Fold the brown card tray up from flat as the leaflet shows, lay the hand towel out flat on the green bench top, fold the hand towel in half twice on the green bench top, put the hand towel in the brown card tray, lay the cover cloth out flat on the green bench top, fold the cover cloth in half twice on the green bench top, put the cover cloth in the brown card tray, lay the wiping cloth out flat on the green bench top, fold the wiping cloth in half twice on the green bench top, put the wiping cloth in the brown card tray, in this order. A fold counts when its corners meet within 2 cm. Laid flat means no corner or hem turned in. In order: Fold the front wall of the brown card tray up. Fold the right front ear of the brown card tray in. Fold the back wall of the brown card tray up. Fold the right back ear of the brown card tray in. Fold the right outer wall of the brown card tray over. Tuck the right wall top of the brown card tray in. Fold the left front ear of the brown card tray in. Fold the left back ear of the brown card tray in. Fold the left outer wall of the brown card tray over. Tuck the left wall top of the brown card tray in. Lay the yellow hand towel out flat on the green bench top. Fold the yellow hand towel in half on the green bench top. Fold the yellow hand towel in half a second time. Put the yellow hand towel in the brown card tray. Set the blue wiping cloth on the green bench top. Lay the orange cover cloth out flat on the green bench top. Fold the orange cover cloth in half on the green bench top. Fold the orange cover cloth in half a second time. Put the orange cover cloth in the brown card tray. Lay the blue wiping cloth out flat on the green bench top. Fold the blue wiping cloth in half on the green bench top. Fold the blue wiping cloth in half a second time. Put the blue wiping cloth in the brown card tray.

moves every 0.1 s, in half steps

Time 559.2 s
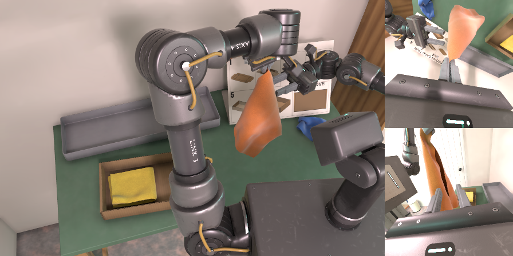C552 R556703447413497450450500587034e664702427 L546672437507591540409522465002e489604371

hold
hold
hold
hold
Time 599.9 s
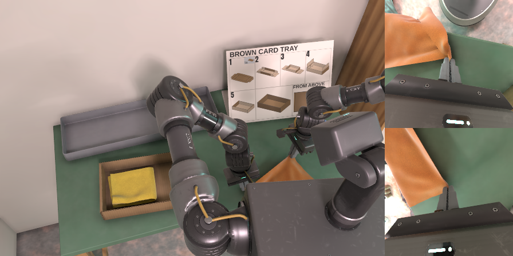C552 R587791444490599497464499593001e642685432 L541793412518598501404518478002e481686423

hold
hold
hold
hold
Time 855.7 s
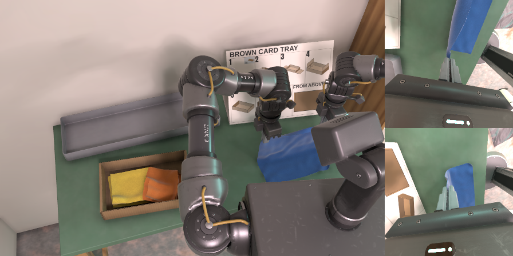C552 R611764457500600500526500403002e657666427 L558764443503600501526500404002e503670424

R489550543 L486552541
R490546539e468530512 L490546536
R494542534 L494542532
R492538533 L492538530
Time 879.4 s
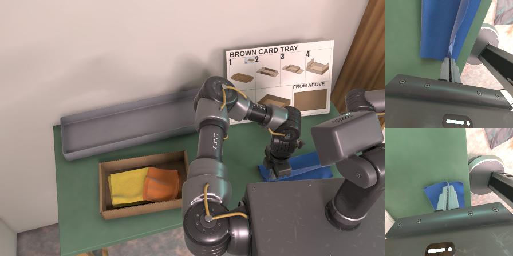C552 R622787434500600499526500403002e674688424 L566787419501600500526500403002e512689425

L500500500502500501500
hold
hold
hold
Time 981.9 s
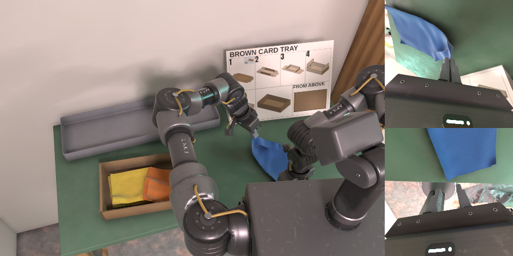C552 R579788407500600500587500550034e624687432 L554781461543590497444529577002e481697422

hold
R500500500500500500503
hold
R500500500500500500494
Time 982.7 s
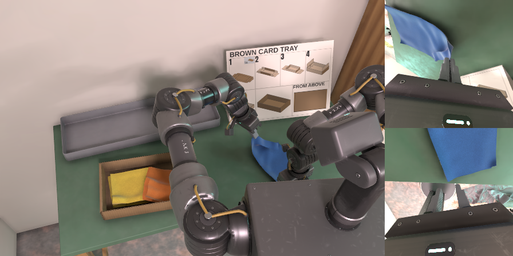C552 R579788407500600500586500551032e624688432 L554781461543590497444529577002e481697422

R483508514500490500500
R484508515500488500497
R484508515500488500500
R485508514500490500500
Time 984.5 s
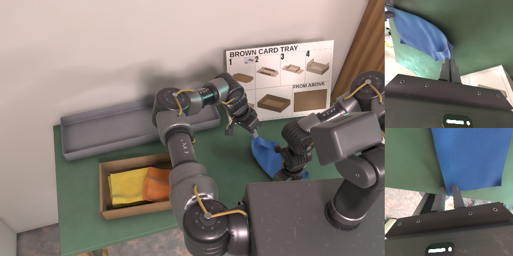C552 R576796412500600500579500561018e623693432 L554781461543590497444529577002e481697422

R500502500
R498500499500500500496
R497502497
R498502496500500500497
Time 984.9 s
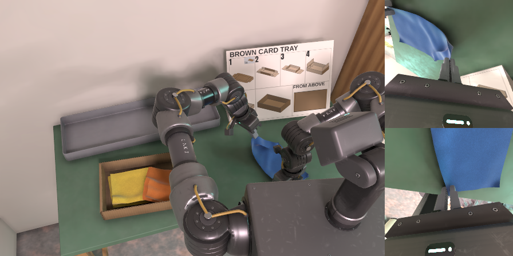C552 R576796412500600500579500561007e623694432 L554781461543590497444529577002e481697422

hold
R500500500500500500504
R500500500500500500495
hold
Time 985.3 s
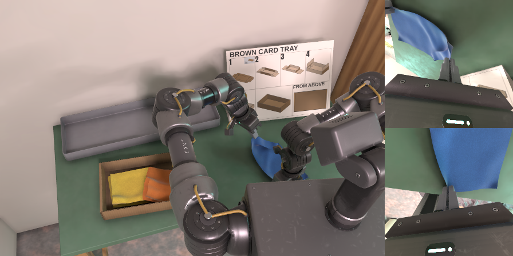C552 R576796412500600500579500561002e623694432 L554781461543590497444529577002e481697422

hold
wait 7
R500490500500504500500 L500494503497496500500
R502478501500508500500 L500488506496492502500
R503464503500512500500 L502484507495490503500
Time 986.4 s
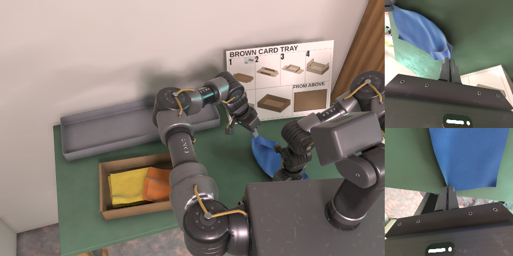C552 R576794412500600500581500559002e623692432 L554780461543590497442530575002e482696423

R506458502500516500500 L503482508493488502500
R506454502500518500500e510458501 L506478511492484503500
R506446505500520500500 L511472515489480504500
R508440507500522500500 L514466517488476505500
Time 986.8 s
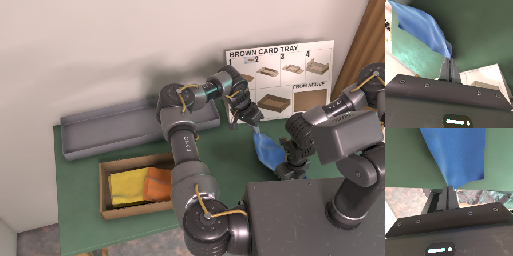C552 R577785413500600500587500549002e625684432 L555776463541591496433533567002e485693423

R510436506498522499500 L517464520488472505500
R509432505500520500500 L521460518486470507500
R507434504500520500500 L524458515486468507500
R508440507500516500500 L527460515486468507500
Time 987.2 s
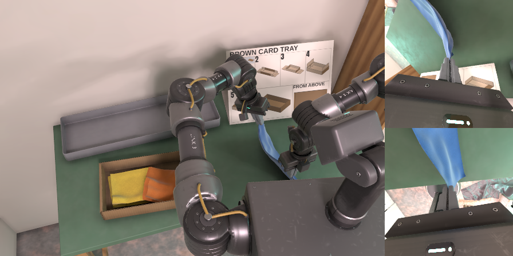C552 R579772414500600501593500536002e629674432 L559768467538592495420535549002e492689425

R508446507498514499500 L527462515486470507500
R508454507498512499500 L522470514488474508500
R509464505500510500500 L521472513491476508500
R506470505500506500500 L519476509493480505500
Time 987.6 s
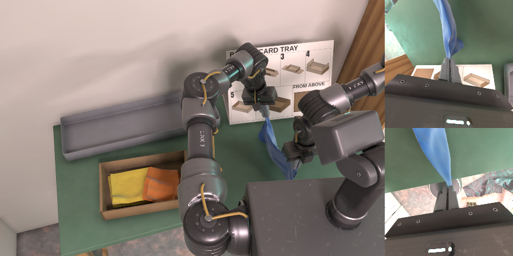C552 R580762415500600500596500528002e633667430 L564761470534594494411534529002e503685426

R505476504500504500500e508476494 L516480506495484503500
L509490502496490502500
R500494500
R500500500
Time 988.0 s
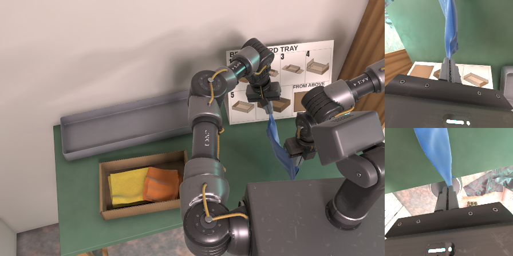C552 R581759416500600500597500526002e634663429 L566759471534594494408534521002e506684426

hold
hold
hold
hold
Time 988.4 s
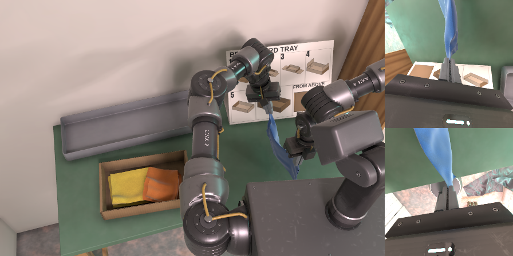C552 R581759416500600500597500526002e634663429 L566759471534594494408534521002e506684426

hold
hold
hold
hold
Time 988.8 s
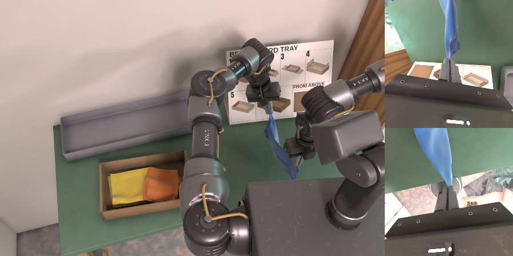C552 R581759416500600500597500526002e634664429 L566759471534594494408534521002e506684426

hold
hold
hold
hold
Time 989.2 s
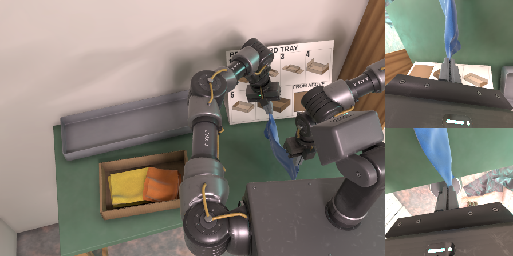C552 R581759416500600500597500526002e634664430 L566759471534594494408534521002e506684426

hold
hold
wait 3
R500498497 L499498502499496502500
L499498504497492503500
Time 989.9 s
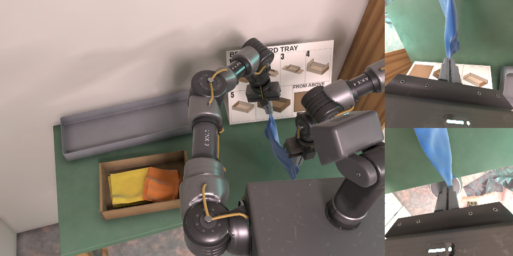C552 R581759416500600500597500526002e634663429 L566759471533594494408534520002e506684426

R501500496 L500498506496490505500
R501502496 L500498506495492503500
R501502496 L499498504495492503500
R500500497 L499498504497492503500
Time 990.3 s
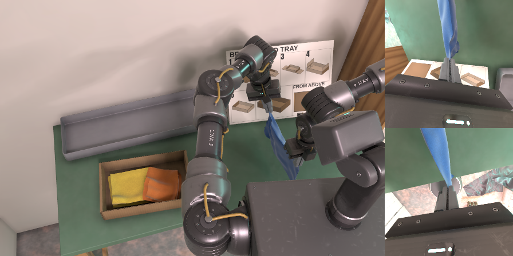C552 R581759415500600500597500526002e634664430 L566758472532595493406532514002e511683425

L499500502497494503500
L499498502
hold
hold
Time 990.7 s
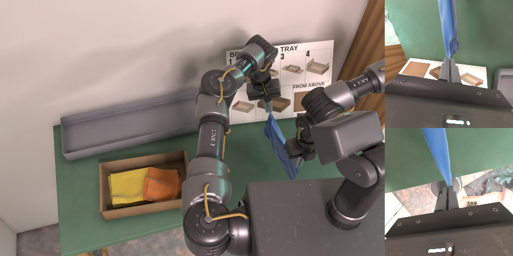C552 R581759415500600500597500526002e634664430 L565758473531595493406531511002e513683425

hold
hold
hold
hold
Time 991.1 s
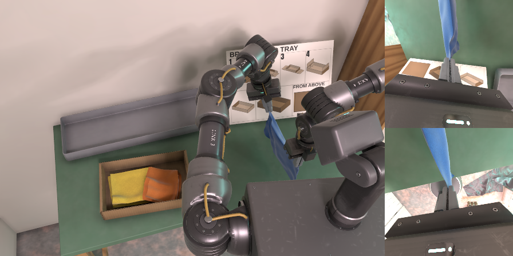C552 R581759415500600500597500526002e634664429 L565758473531595493406531511002e513683425

R503500500 L503500500
R511500502 L511502502504500498500
R522500506 L522502506505502497500
R529502507 L530502508507502495500
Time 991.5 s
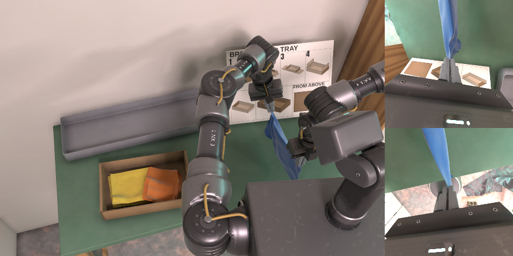C552 R584759416500600500597500526002e636664430 L568758473532595495406532513002e513684425

R530504508 L533504508508504494500
R530506505 L533506505508504494500
R526508504 L526508504505504494500
R514514502500502497500 L517514502504506495500
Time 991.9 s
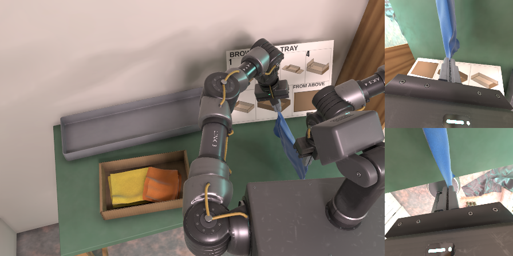C552 R590761417500600500597500526002e642665429 L574760474536593498408535517002e515685425

R504522498501502496500 L504524498503508497500
R490534496502500491500 L490534496501508498500
R478542494504500490500 L477540496500508497500
R465540491504500490500 L465538491500510497500
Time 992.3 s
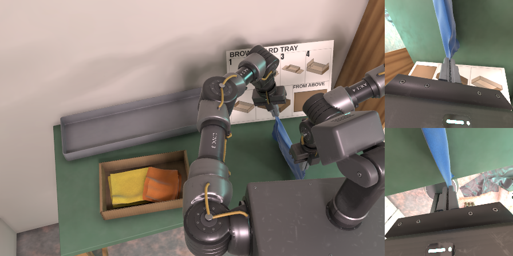C552 R587768416506600501597494525002e636669431 L572767474537593496410537523002e514689425

R458532487504500493500 L455534488501510498500
R456530486501500496500e435518499 L454530486501510498500e445510502
R459530486 L456530486501510498500
R465528488 L464528487501510498500
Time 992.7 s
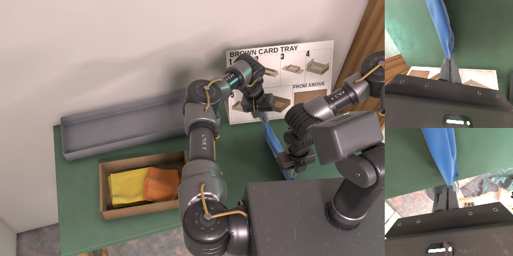C552 R579774413509600502596491526002e623674431 L563773471537593495412537530002e503692426

R468528491 L468530488502508501500
R471526493 L473528492502508501500
R473526492 L475526492501508498500
R477520493 L477522493501506498500
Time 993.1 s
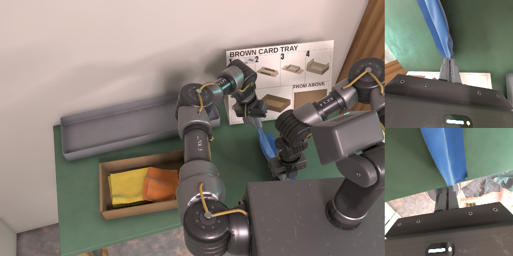C552 R573779412509600502596491525002e616679430 L558779469537593494414537535002e498696425

R480518493 L480520493501504498500
R485516495 L484516494502504501500
R488516495 L488514495500504500500
L495508496500504500500
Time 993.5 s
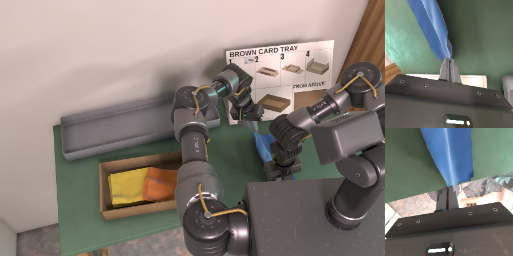C552 R570783411508600502596491526002e612682430 L554782468537593493415537537002e495698425

R498504499
hold
hold
L500500500
R496504499 L497506500503502500500
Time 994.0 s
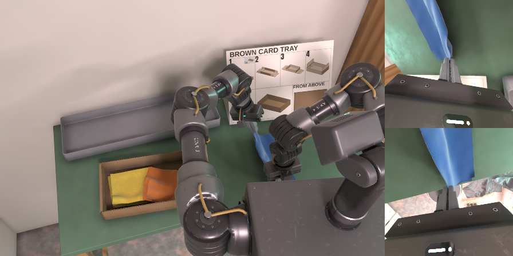C552 R570783411508600502596491526002e612683430 L554782468537593493415537538002e494698425

R491510498 L493510499503504500500
R486516498 L487516497504506498500
R484518500 L483518498506506500500
R479524500 L479524497508508499500
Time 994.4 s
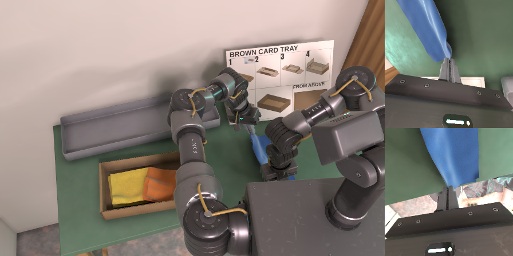C552 R567786411509600502596491525002e609685429 L552786468537593495417536542002e492700424

R474528499 L476526497510510498500
R469528499 L471528496510512498500
R466528497 L467528498510514498500
R467526498 L466526500510514498500
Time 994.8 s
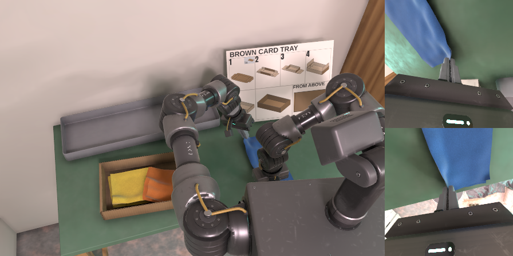C552 R561792410509600502596491526002e604690427 L546792467538592498421534552002e486703423

R469524499 L469522499508514497500
R472516499 L472516499508512499500
R476510497502500501500 L474512496507512501500
R479506497500500503500 L477508496507510501500
